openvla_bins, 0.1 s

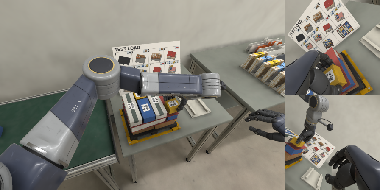R 405 108 498, -37 4 93, -36 -93 -10, 21, tips 15 28 124, 21 65 126, 4 64 125, -13 65 122, -27 67 110. L 150 39 619, -11 71 70, 29 70 -66, 49, tips 16 -13 125, 21 -78 126, 4 -77 125, -13 -77 121, -27 -73 109. Base. Camera 642, 0 -69 -73

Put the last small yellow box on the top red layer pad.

128 128 128 128 128 128 57 128 128 128 128 128 128 128 128 128 128 128 128 128 128 128 127 130 130 128 128 128 91 128 128 128 128 128 128 128 128 128 128 128 128 128 128 128 128 128 128
